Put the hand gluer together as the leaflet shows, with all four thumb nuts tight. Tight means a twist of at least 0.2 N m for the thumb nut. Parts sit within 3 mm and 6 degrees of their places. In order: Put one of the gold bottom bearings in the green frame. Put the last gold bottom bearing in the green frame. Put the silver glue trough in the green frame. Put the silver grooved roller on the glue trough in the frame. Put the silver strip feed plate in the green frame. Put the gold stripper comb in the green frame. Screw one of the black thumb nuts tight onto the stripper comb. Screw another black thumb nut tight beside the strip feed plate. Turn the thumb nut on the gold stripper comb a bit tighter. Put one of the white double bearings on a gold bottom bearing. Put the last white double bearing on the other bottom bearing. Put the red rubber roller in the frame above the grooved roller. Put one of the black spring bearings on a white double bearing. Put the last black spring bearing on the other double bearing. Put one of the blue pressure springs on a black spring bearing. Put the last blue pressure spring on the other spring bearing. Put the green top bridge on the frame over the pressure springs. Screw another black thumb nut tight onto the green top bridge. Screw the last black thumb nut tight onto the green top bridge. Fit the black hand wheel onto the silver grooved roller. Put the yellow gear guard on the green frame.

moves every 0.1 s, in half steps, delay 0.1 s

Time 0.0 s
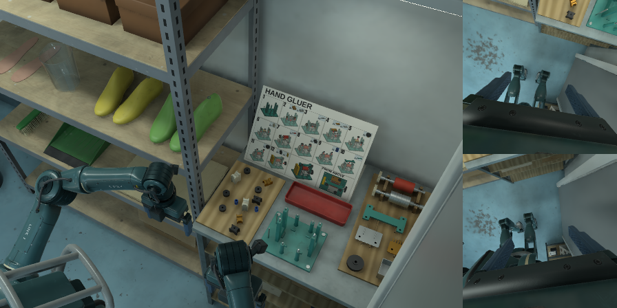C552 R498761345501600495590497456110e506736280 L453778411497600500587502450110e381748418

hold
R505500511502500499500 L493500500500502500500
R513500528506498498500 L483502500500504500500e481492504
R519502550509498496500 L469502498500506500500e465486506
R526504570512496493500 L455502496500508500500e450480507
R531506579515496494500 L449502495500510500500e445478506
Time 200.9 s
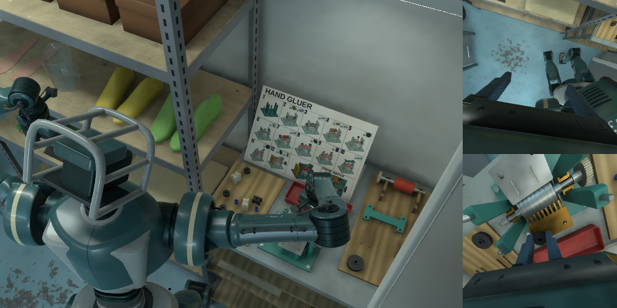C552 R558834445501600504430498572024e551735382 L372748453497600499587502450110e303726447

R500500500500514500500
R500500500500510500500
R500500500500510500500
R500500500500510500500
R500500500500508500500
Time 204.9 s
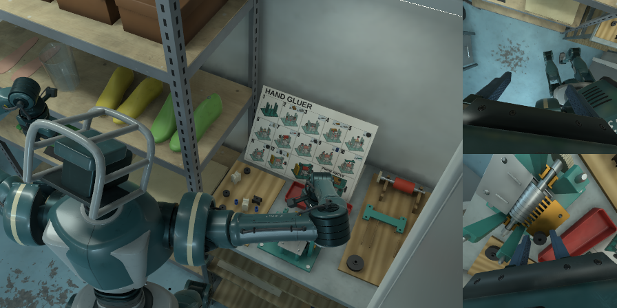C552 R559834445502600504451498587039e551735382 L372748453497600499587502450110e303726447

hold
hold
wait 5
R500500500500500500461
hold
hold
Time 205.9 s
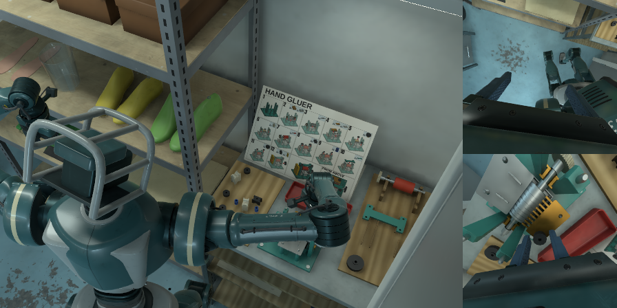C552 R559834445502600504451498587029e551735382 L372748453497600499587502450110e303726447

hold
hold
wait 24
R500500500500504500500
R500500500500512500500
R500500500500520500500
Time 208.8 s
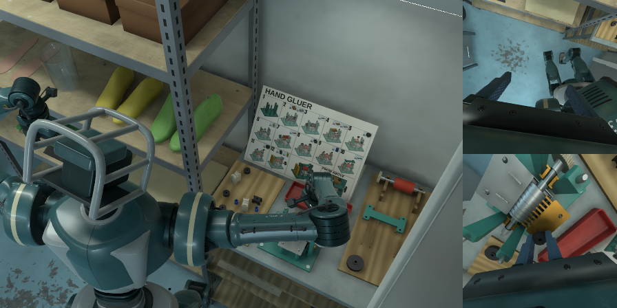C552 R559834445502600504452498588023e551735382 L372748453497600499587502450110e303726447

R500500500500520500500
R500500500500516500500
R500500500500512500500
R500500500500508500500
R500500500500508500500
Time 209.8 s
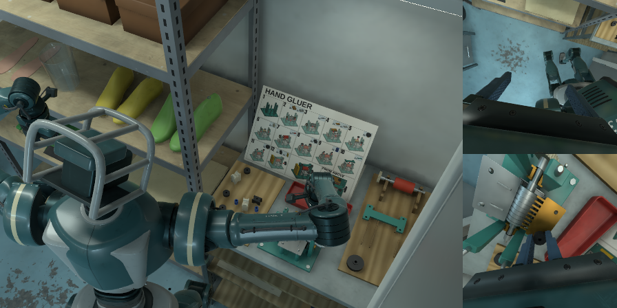C552 R559834445503600503471498596023e551735382 L372748453497600499587502450110e303726447

hold
hold
hold
hold
R500500500500498500516
hold
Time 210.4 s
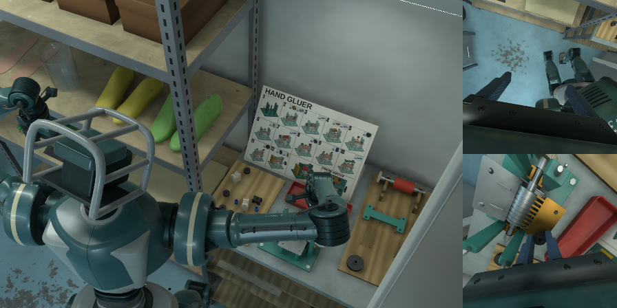C552 R559834445503600503470498595023e551735382 L372748453497600499587502450110e303726447

hold
hold
hold
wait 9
R500484500
R501466502
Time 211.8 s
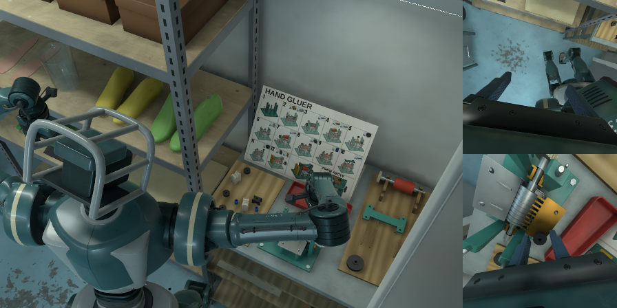C552 R559834445503600503469498595039e551734382 L372748453497600499587502450110e303726447

R499454516500494500500
R495454534501488502500
R487464549501482502500
R475478561500478500500
R462492560500476500500
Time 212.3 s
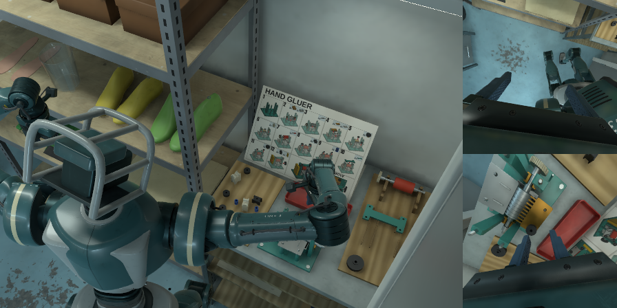C552 R557823453502600504459497591039e552738383 L372748453497600499587502450110e303726447

R456502555500478500500
R457506546500480500500e505670514
R464506542500484500500
R461502548502482499500
R455504553500480500500
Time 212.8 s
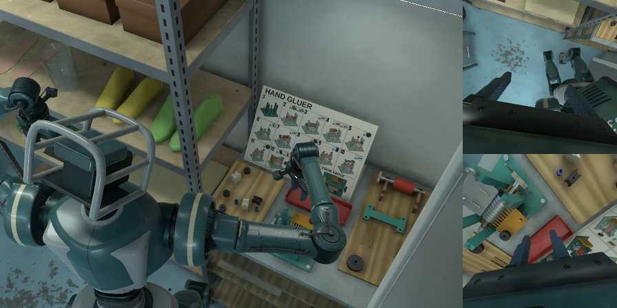C552 R545823467501600504443497582039e552774390 L372748453497600499587502450110e303727447

R448506558500478500500
R446508559500478500500
R445508557500478500500e476532565
R444508559500476500500e478514565
R445508557502476499500
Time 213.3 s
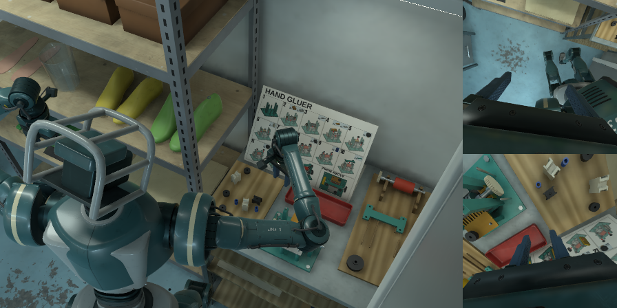C552 R530825482500600504427497568039e545786409 L372748453497600499587502450110e303726447

R450512554503480500500
R451518551501482502500
R449526549500482500500
R448532548500484500500
R445534547500486500500
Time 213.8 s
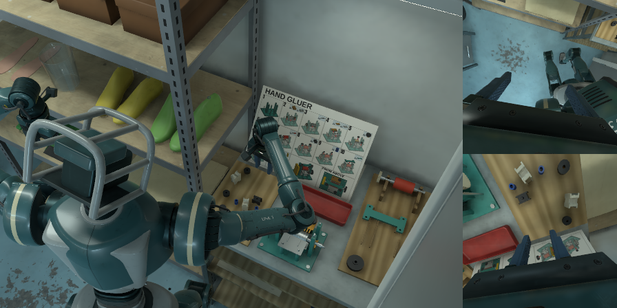C552 R516830496499600504415497553039e536791424 L372748453497600499587502450110e303726447

R449536545502486499500
R456540542503488500500
R466542532501490502500
R482542516
R494534505
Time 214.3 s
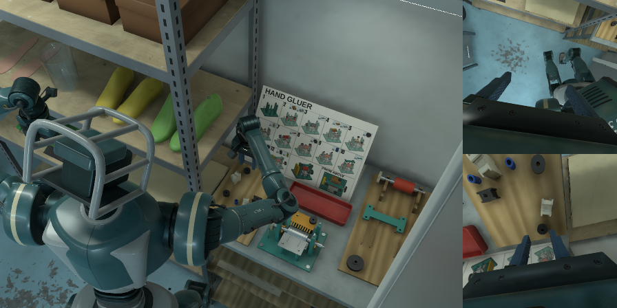C552 R504840507498600504410497543039e528795433 L372748453497600499587502450110e303726447

R500518500
hold
R500500500
hold
R500502500
R503504500500498500500
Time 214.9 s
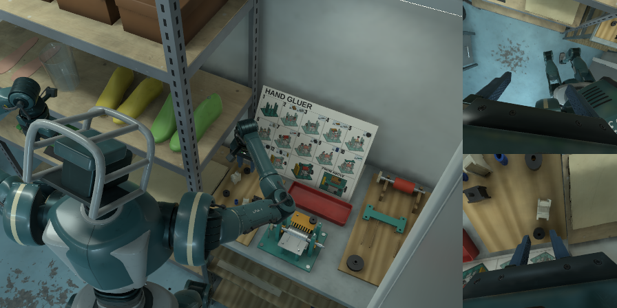C552 R504844507498600505410496544039e527796432 L372748453497600499587502450110e303726447

R503508500500496500500
R502510499500496500500
R502510499502496499500
R502508499502496499500
R500510500500496500500
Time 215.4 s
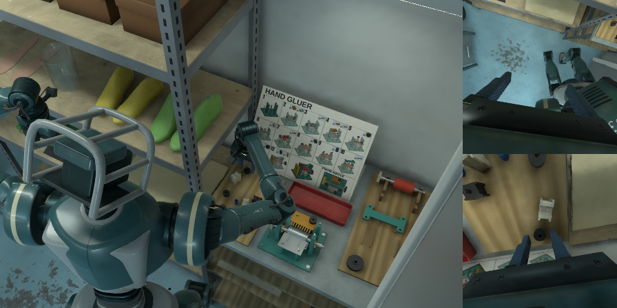C552 R504846507499600505409497540039e527797432 L372748453497600499587502450110e303726447

R500512500
R500512500
R500512500
R500512500
R500508500
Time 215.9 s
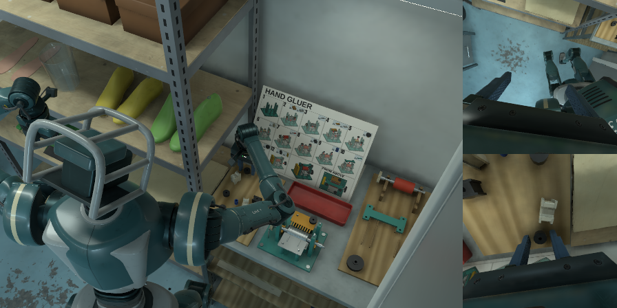C552 R504850507498600505408497539039e527798431 L372748453497600499587502450110e303726447

hold
hold
R500500500500500500495
hold
hold
R500498500500500500495
